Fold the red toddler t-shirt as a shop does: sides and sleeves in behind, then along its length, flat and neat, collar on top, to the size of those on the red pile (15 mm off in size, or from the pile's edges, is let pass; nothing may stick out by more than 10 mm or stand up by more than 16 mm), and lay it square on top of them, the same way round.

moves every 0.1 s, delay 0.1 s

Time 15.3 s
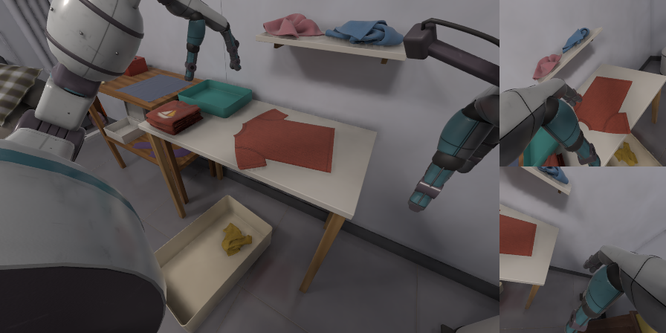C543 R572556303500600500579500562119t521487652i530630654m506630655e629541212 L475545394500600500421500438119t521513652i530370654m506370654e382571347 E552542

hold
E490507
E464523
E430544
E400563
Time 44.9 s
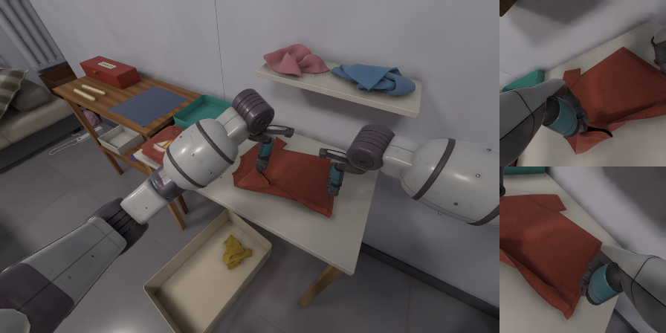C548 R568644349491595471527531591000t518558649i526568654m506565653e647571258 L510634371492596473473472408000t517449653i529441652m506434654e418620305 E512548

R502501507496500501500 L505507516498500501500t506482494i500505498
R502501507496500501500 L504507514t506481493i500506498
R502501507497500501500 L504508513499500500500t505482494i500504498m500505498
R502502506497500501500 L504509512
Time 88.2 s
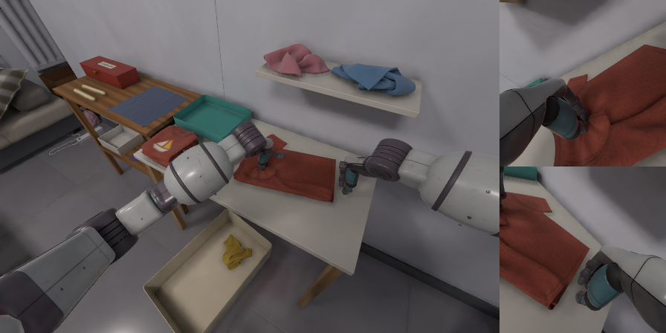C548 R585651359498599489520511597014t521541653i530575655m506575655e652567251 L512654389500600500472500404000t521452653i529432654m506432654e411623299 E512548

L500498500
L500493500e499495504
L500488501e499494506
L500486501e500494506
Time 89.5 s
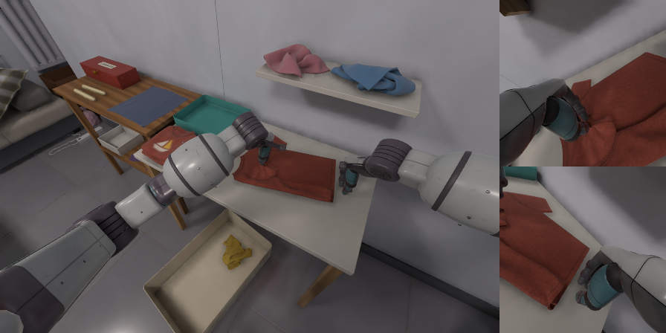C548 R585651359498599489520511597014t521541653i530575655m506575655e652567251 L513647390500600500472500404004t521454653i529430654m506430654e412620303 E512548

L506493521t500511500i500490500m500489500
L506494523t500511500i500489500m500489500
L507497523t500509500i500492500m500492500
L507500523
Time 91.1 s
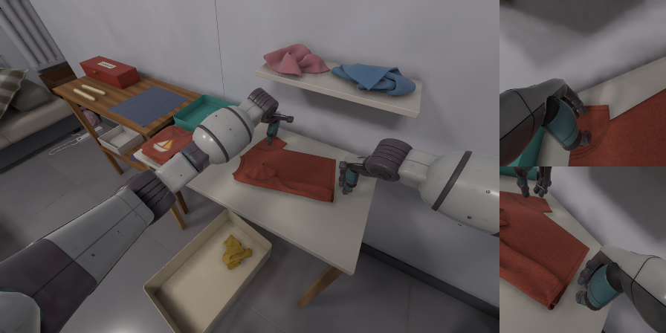C548 R585651359498599489520511597014t521541653i530575655m506575655e652567251 L523649426500600499471499404038t521471653i529413654m506413654e436608319 E512548

L504505514
L504504513
L504503512
L503502509
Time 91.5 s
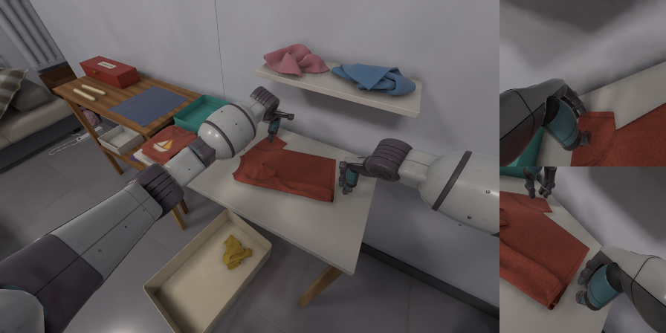C548 R585651359498599489520511597014t521541653i530575655m506575655e652567251 L524650432500600499471499404038t521471653i529413654m506413654e441605321 E512548

L501502505
hold
hold
hold
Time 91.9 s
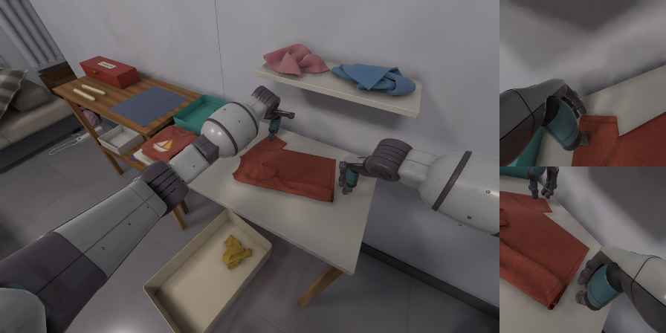C548 R584651359498599489520511597014t521541653i530575655m506575655e652567251 L525651435500600500472500404038t521471653i529413654m506413654e444604322 E512548

L500501501
L500503501501500500500
L500504502
L500505502501500500500
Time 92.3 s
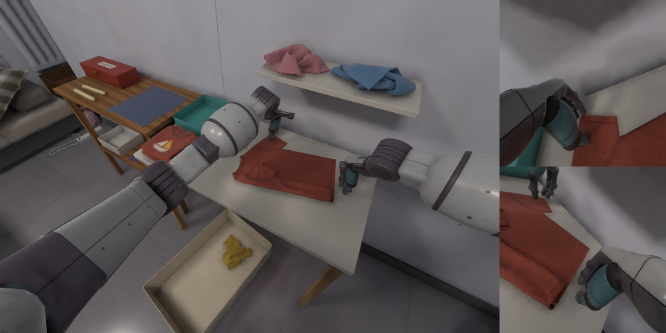C548 R585651359498599489520511597014t521541653i530575655m506575655e652567251 L525652435500600500471500404038t521471653i529413654m506413654e444604322 E512548

L500504502
L500504501501500500500
hold
hold
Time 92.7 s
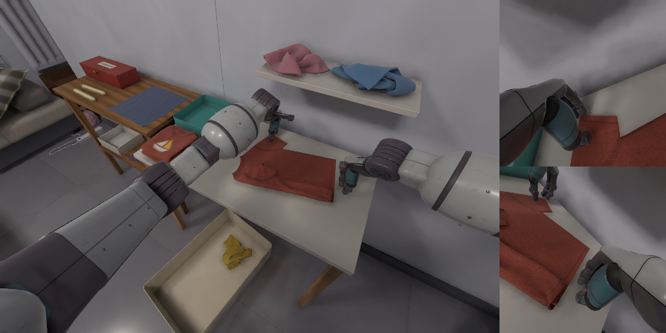C548 R585651359498599489520511597014t521541653i530575655m506575655e652567251 L525653436500600501471502404038t521471653i529413654m506413654e444605321 E512548

hold
L500501500
L500502500
hold
hold
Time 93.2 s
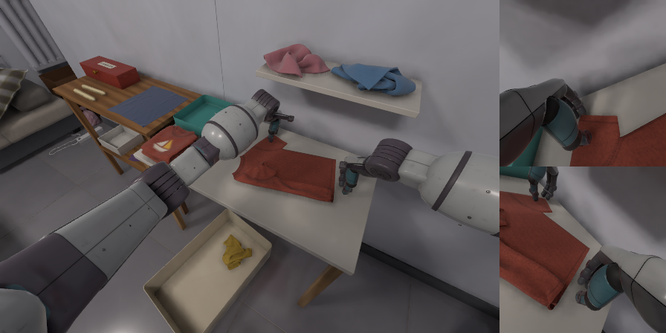C548 R585651359498599489520511597014t521541653i530575655m506575655e652567251 L525654436500600502472502404038t521471653i529413654m506413654e444605321 E512548

hold
L500501500
L500502500
hold
hold
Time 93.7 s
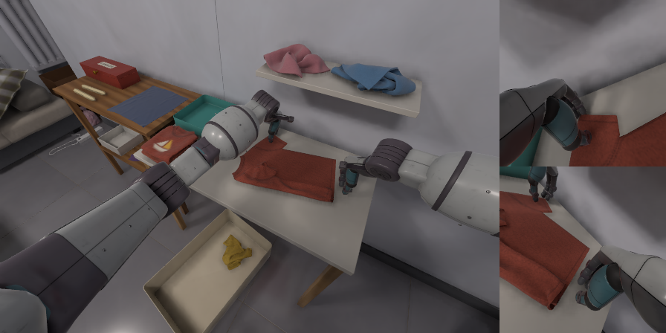C548 R585651359498599489520511597014t521541653i530575655m506575655e652567251 L525654436500600502472502404038t521471653i529413654m506413654e444605321 E512548

hold
L500501500
L500502500
hold
L500502500t500500501
hold
Lt501500501
Lt501498500i500501500m500501500
L500502499t500495500i500504501m500504501
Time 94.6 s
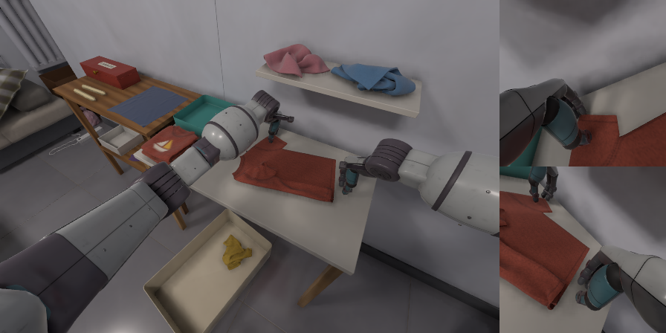C548 R585651359498599489520511597014t521541653i530575655m506575655e652567251 L525655436500600502472502404037t521471653i529413654m506413654e444605321 E512548

L499502497
L499503497t501494499i500503500m500501500
L499503498t502481496i500511497m500506498
Lt502476493i500515495m500508497
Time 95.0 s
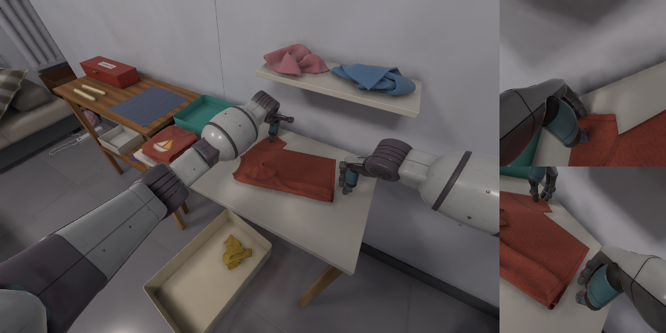C548 R585651359498599489520511597014t521541653i530575655m506575655e652567251 L525655435500600502471502404030t521467653i529417655m506416655e444606321 E512548

L500502500t501485496i500509497m500506498
Lt500499500i500501500m500502500
Lt499505502i500497501m500499501
Lt499507503i500497502
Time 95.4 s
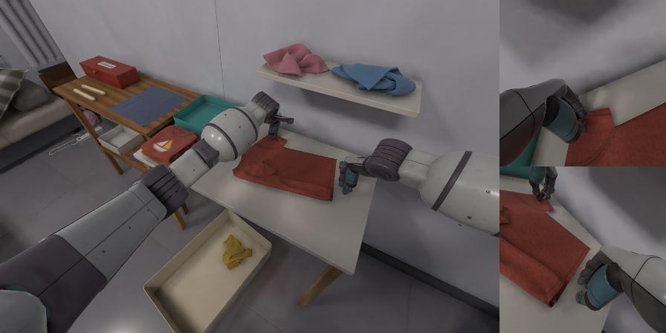C548 R584651359498599489520511597014t521541653i530575655m506575655e652567251 L525655434500600502472502404004t523449649i529428652m506423652e443606320 E512548

Lm500499501
Lm500500501
L499501499t501500500i500502500m500502500
L499501498i500501500m500502500
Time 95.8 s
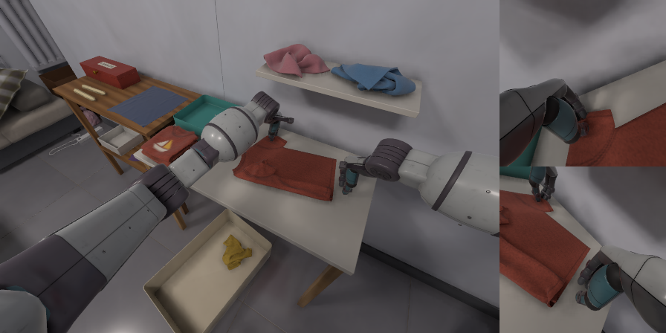C548 R585651359498599489520511597014t521541653i530575655m506575655e652567251 L525655435500600502472502404011t522455652i529424654m506422654e443606321 E512548

L499501497t500502501m500501500
L499501497i500499500
L499501498t499504501
hold
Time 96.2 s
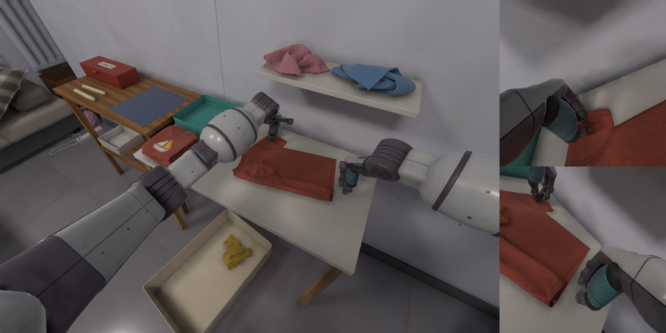C548 R585651359498599489520511597014t521541653i530575655m506575655e652567251 L525655433500600502472502404010t522455652i529425654m506424654e442607320 E512548

Li500499501
Lt500503501
hold
Lt500500501i500502499
L500502499t501490497i500508497m500504499
Lt502480493i500514495m500507498
L500501499t503477491i500515495m501508497
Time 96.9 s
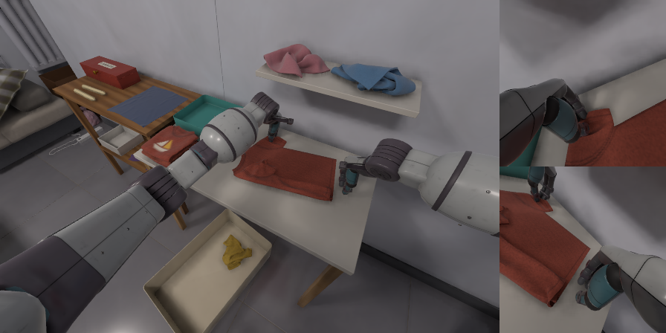C548 R585651359498599489520511597014t521541653i530575655m506575655e652567251 L525655433500600502472502404008t522454652i529427653m506425654e442607320 E512548

L500500499t502483493
Lt502485494i500512496m500503499
Lt502488495i499511496m500501500
Lt501490497i499509497m500501501
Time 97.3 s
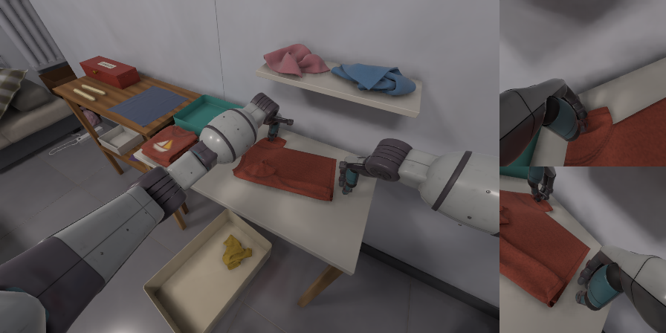C548 R585651359498599489520511597014t521541653i530575655m506575655e652567251 L525655433500600502472502404000t522447650i530429653m506431651e442607320 E512548

Lt501493498i499507498m500500501
Lt502491497i500509497m500501500
Lt503480492i500517494m500505498
L499500499t504475489i499520492m500507497
hold
Lt504475488i499521491m500506497
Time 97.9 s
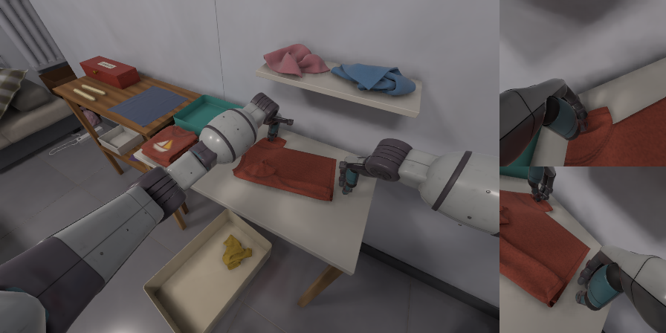C548 R585651359498599489520511597014t521541653i530575655m506575655e652567251 L524655432500600502472502404000t521447651i529429654m506433652e442607319 E512548

hold
Lt504474488i500522491
Lm501506498
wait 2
L500499499m500506497
L500496499501500499500i499523491e495498501
L500494499
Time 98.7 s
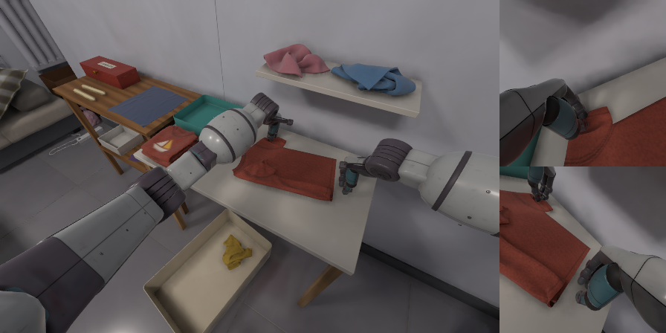C548 R585651359498599489520511597014t521541653i530575655m506575655e652567251 L524655432500600502471502404000t522447651i530429654m506434652e441608319 E512548

L499492498502500500500t504473487m501506497
L500493496502500499500t505472487i501523490m501506497
L499493496503500499500
L498492495504500499500m501507497
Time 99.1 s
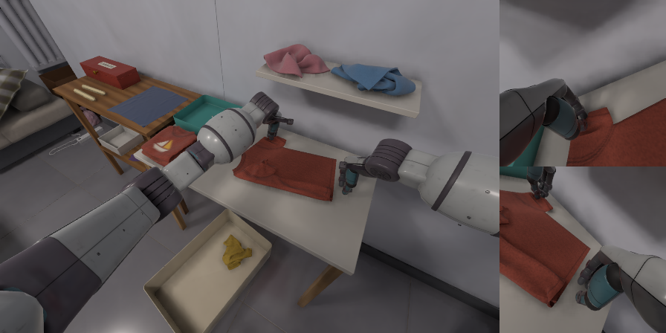C548 R585651359498599489520511597014t521541653i530575655m506575655e652567251 L524652431501600504472505404000t521447651i529430655m506434652e439608319 E512548

L498492494504500499500
L498493494504500499500
L498495494503500499500
L498497495503500499500
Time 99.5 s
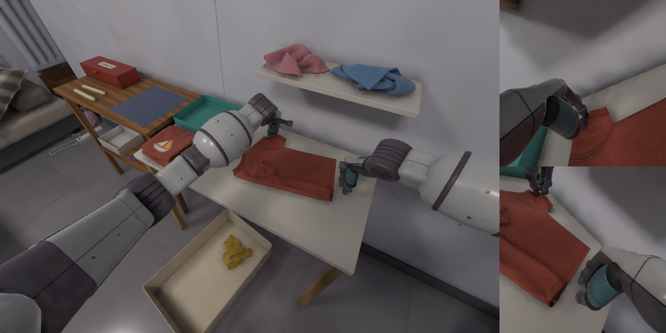C548 R585651359498599489520511597014t521541653i530575655m506575655e652567251 L524649430503599510472511405000t522446651i533430655m506434652e435610317 E512548

L499497496
hold
hold
L500500500
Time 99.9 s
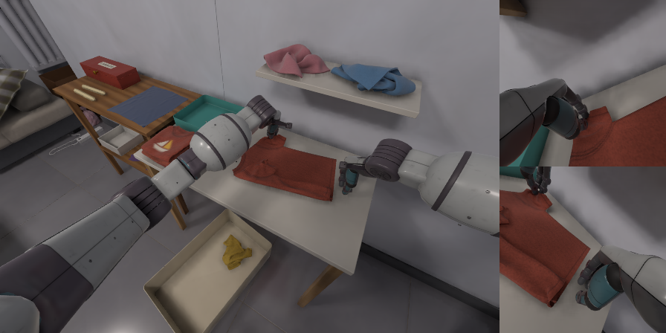C548 R585651359498599489520511597014t521541653i530575655m506575655e652567251 L523648428504599513472514405000t522446651i533430655m506434652e432612315 E512548

hold
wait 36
L500497498501500500500
L499494497501501499500
L498492496501501499500
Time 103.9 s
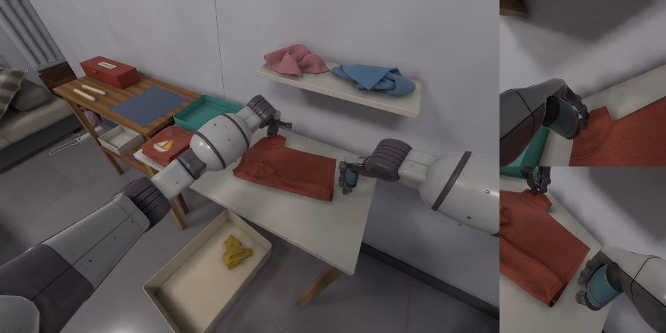C548 R585651359498599489520511597014t521541653i530575655m506575655e652567251 L523647428504599514472514405000t522446651i533430655m506434652e432612315 E512548

L497491495501501500500
L498491493502501500500
L498490493502501499500
L497490492502501499500
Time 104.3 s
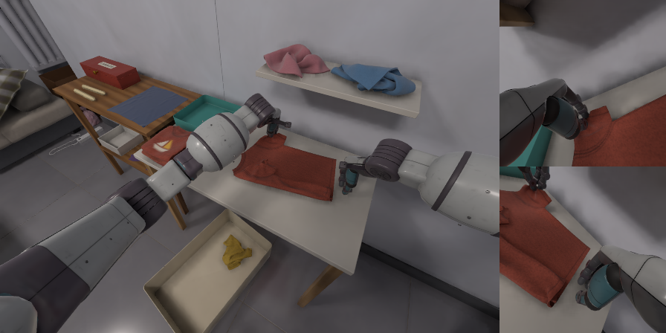C548 R585651359498599489520511597014t521541653i530575655m506575655e652567251 L522643426505599516471516406000t522446651i533430655m506434652e429612314 E512548

L497488491502501499500
L497488490502501500500
L496489489502501500500
L496489488502501499500
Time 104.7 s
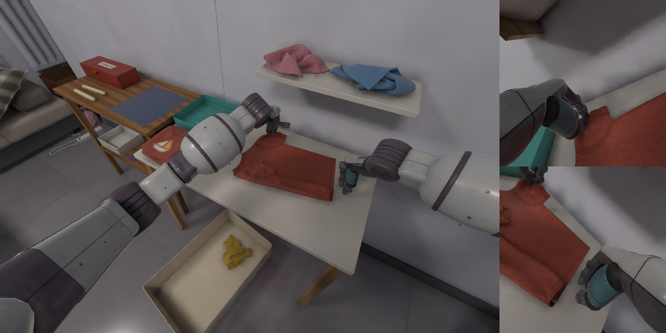C548 R585651359498599489520511597014t521541653i530575655m506575655e652567251 L521638422506598519470520407000t522446651i533430655m506434652e425613313 E512548

L496489487502501499500e486502496
L495488486503500499500e485501495
L494488485503500499500
L494489483503500499500
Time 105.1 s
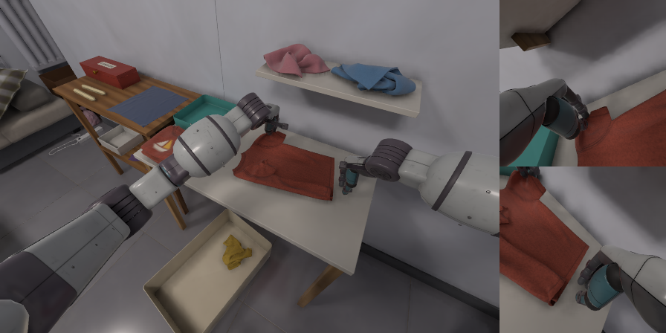C548 R585651359498599489520511597014t521541653i530575655m506575655e652567251 L519633417507597523469524408000t522446651i533430655m506434652e419614310 E512548

L494492482502500499500
L495494482503500499500
L494497483503500499500
L493501482503500499500
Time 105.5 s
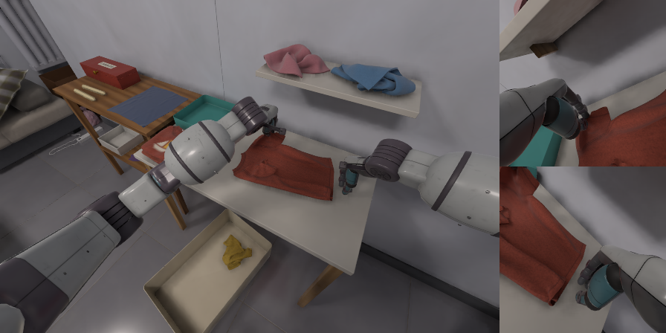C548 R585651359498599489520511597014t521541653i530575655m506575655e652567251 L517630410509596527469529409000t522446651i533430655m506434652e414617306 E512548

L493502481503500499500
L494504480503500499500
L494505481503500499500
L494506481503500499500
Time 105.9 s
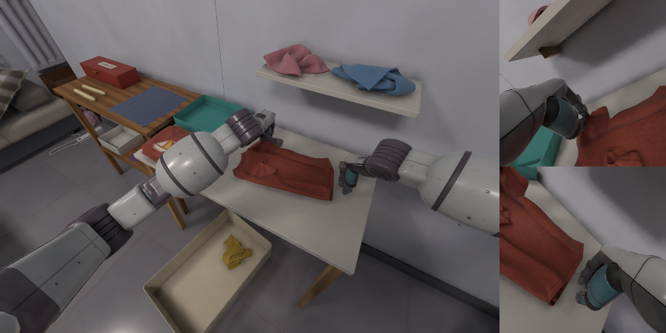C548 R585651359498599489520511597014t521541653i530575655m506575655e652567251 L514630402511594532470534411000t522446651i533430655m506434652e408621300 E512548

L494507482503500499500e485506486
L494507484502500499500
L495508485
L496509486501500499500
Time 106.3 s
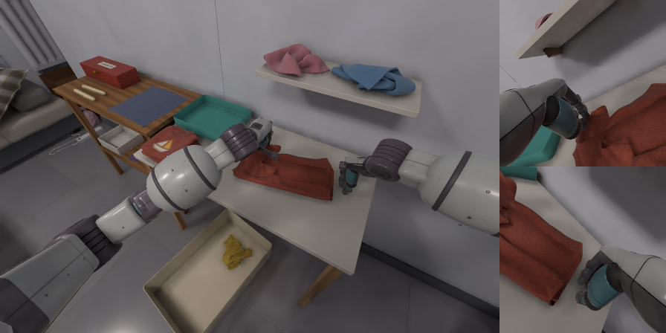C548 R585651359498599489520511597014t521541653i530575655m506575655e652567251 L512632395512593536470538412000t522446651i533430655m506434652e402623294 E512548

L496509487502500499500
L495510488
L496510489501500500500
L496510490501500500500
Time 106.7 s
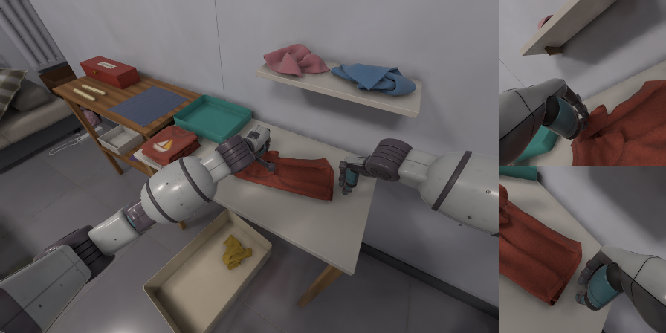C548 R585651359498599489520511597014t521541653i530575655m506575655e652567251 L510636389513592538471540413000t522446651i533430655m506434652e399626288 E512548

L497510490
L497510491501500500500
L498509493
L498508494501500500500
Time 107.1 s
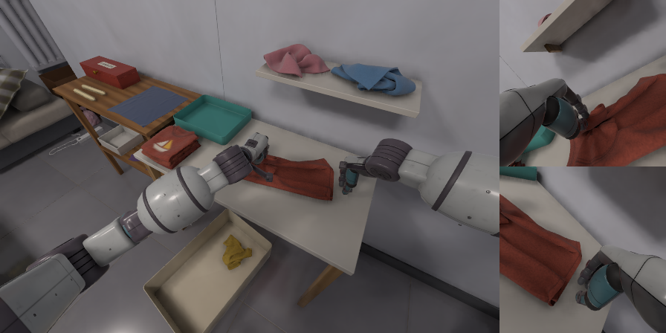C548 R585651359498599489520511597014t521541653i530575655m506575655e652567251 L509640385513591539471541414000t522446651i533430655m506434652e396628284 E512548

L499507495
L499504497
hold
hold
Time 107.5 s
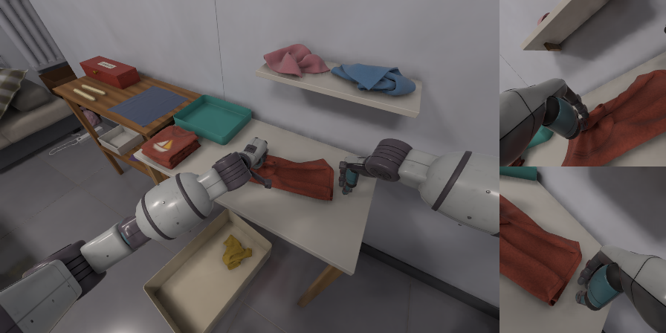C548 R585651359498599489520511597014t521541653i530575655m506575655e652567251 L508643383513591540471542414000t522446651i533430655m506434652e396630281 E512548

hold
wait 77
R500498503501500500500t500497500i500503500m500503500
R500496506501501500500t500493500i500507500m500507500
R500495508501502500500t500491500i500508500m500509500
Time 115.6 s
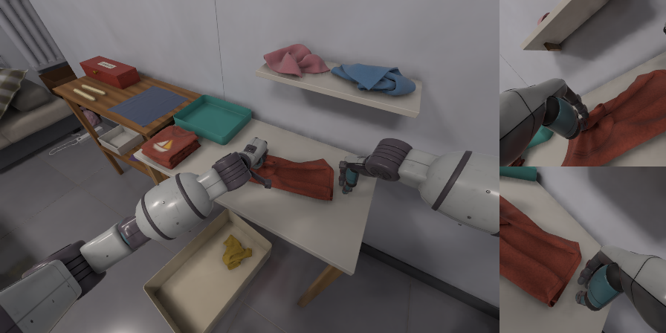C548 R585650360498599490520510597017t521539653i530577655m506577655e652567251 L508643383513591540471542414000t522446651i533431654m506434652e395630281 E512548

R499494509502503500500m500506500
R499493511502503499500
R499493512502503499500
R499494514502503499500
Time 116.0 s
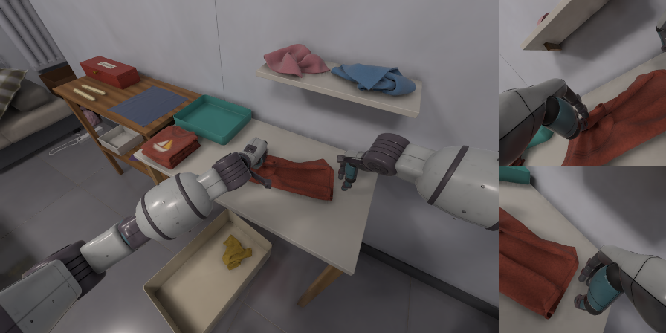C548 R584648364498600492524508597032t521532653i530584655m506584655e651567253 L508643383513591540471542414000t522446651i533431654m506434652e395630281 E512548

R499495514502503500500
R498497515502503500500
R497498516e493499512
R496499518501502499500e492499514
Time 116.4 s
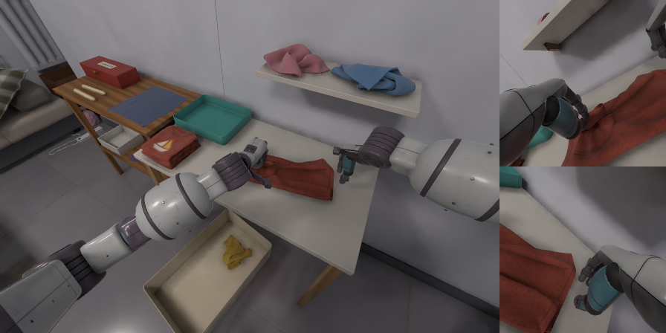C548 R584646371498600495529506596032t521532653i530584655m506584655e649568257 L508643383513591540471542414000t522446651i533431654m506434652e396630281 E512548

R496498519502501499500e491500515 L500500500500500499500
R496499519502501499500
R495498520
R494499520501501500500
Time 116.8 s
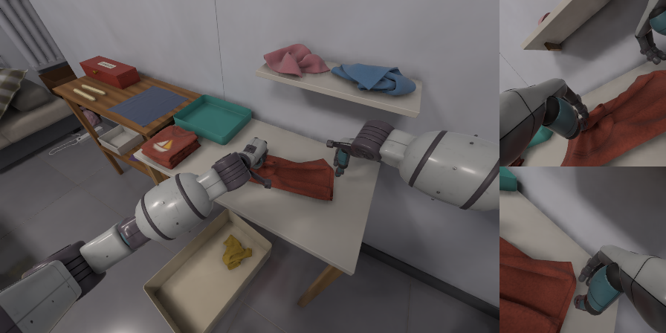C548 R582645379499600497530503595032t521532653i530584655m506584655e645568263 L508643383514591540471542414000t522446651i533431654m506434652e395630281 E512548

R493500520502501500500
R493499519502501499500
R493499517
R493499516502501499500
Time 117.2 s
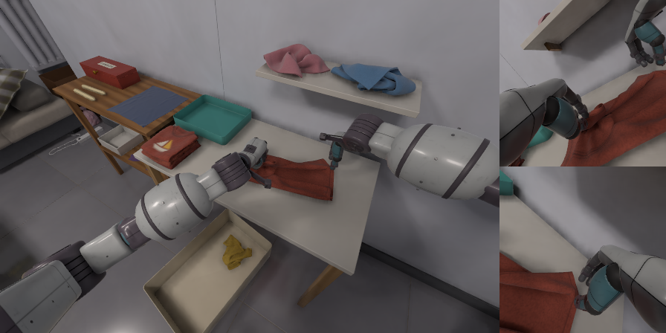C548 R579645387500600498531502595032t521532653i530584655m506584655e640570269 L508643383514591540471542414000t522446651i533431654m506434652e395630281 E512548

R493500515
R492503513e490500512
R492506512
R493509510
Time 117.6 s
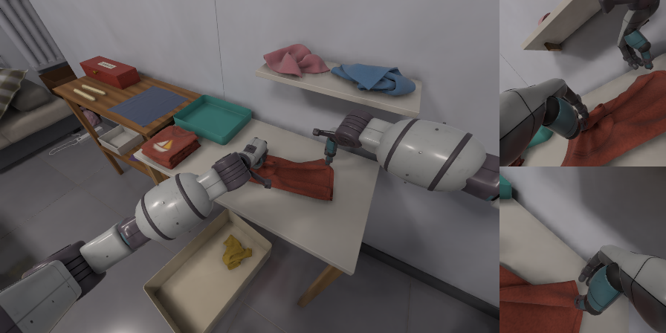C548 R576646393500600499532501595032t521532653i530584655m506584655e636571274 L508643383514591540471542414000t522446651i533431654m506434652e395630281 E512548

R495512507
R497511504
R499511501
R500509500
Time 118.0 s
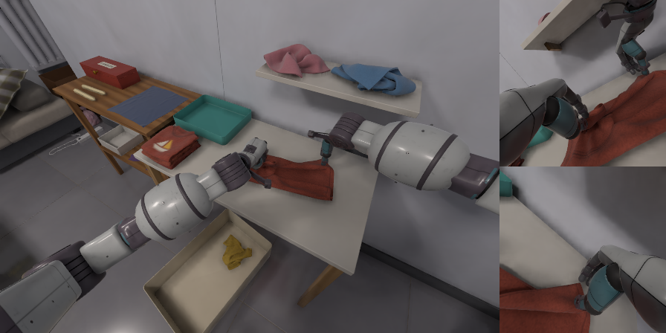C548 R574650396500600499532501595032t521532653i530584655m506584655e633573277 L508643383514591540471542414000t522446651i533431654m506434652e395630281 E512548

R500508500
R500505500
hold
hold
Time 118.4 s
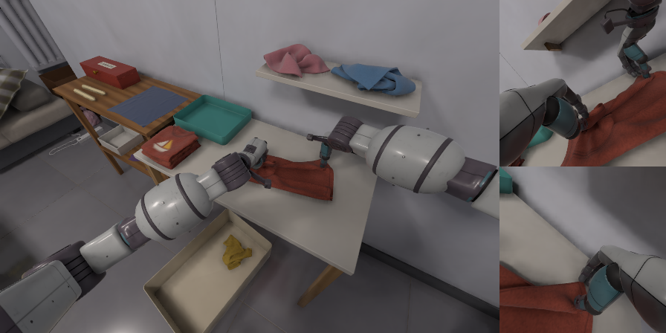C548 R574653396500600500532500595032t521532653i530584655m506584655e632574277 L508643383514591540471542414000t522446651i533431654m506434652e395630281 E512548

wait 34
R500501500498500501500
R500502501497500501500
R500502501498500501500
hold
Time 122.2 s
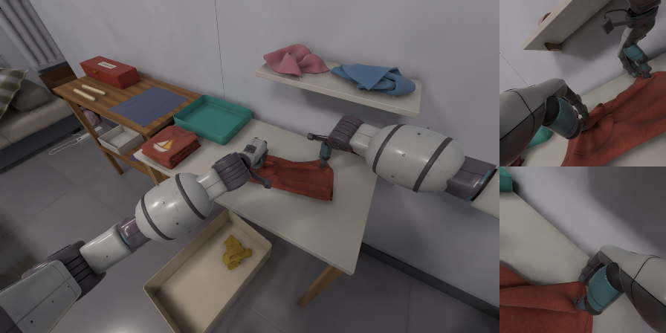C548 R574653396499600497532503595032t521532653i530584655m506584655e631574278 L508643383514591540471542414000t522446651i533431654m506434652e395630281 E512548

hold
hold
hold
R500501500
R500502500
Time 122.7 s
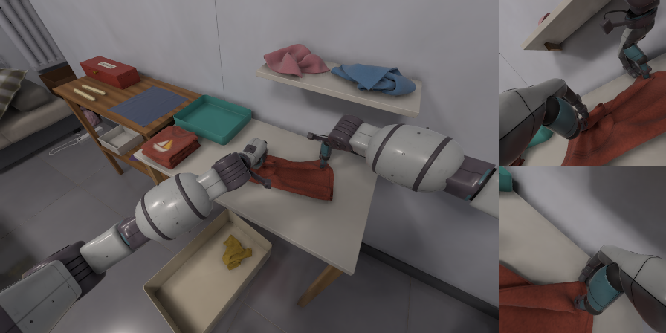C548 R574654396499600497532503595032t521532653i530584655m506584655e631574278 L508643383514591540471542414000t522446651i533431654m506434652e395630281 E512548

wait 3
R500501500
R500502500t501500500
hold
hold
R500502499t500501500i500499500m500499500
R500502498t500505500i500495500m500495500
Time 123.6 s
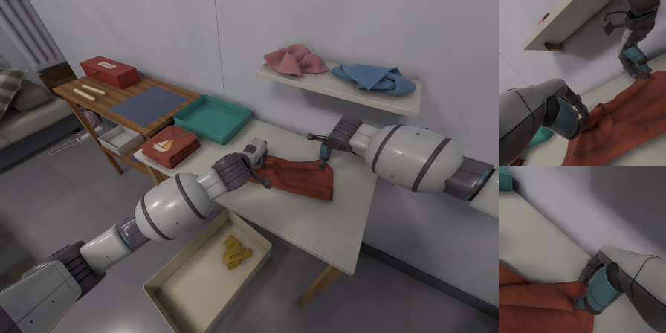C548 R574654396499600497532503595032t522532653i530584655m506584655e631575278 L508643383514591540471542414000t522446651i533431654m506434652e395630281 E512548

R499502498
R499502497t500505500i500495500m500495500
R499502497t500504500i500496500m500495500
Rt500501500i500499500m500499500
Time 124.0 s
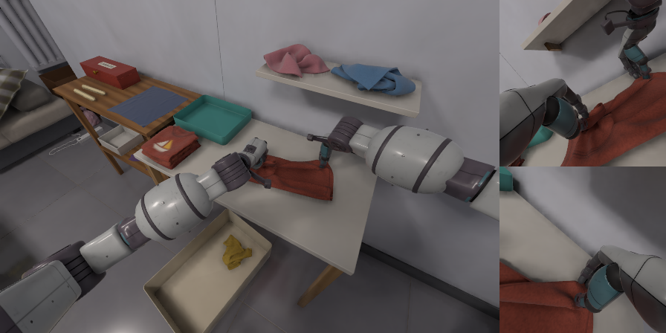C548 R574654395499600497532503595021t522537653i530578655m506579655e632575278 L508643383514591540471542414000t522446651i533431654m506434652e395630281 E512548

R499502499t500511497i500492498m500496499
Rt502522493i500485495m500492497
Rt502523492i499484495m500492497
R500500500t501512496i499492497
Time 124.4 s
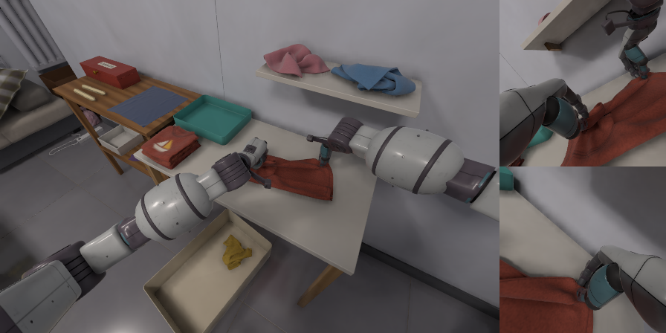C548 R574655394499600497532503595000t523550650i530569652m506572653e632575277 L508643383514591540471542414000t522446651i533431654m506434652e395630281 E512548

Rt500506498i500495498m500499500
Rt501509497i500492498m500499500
R500500499t503520492i500485494m500495498
Rt503524490i499482493m501493497
hold
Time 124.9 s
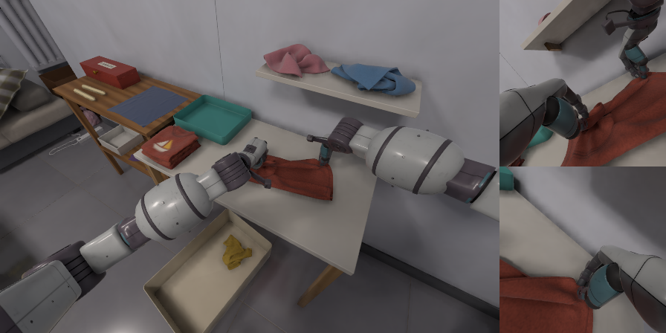C548 R574655394499600497532503595000t522551650i530569653m506567651e632575277 L508643383514591540471542414000t522446651i533431654m506434652e395630281 E512548

R500500499t503524489i500481492m500495498
Rt504525489i500480492
R499500499
Ri499480492m501495499
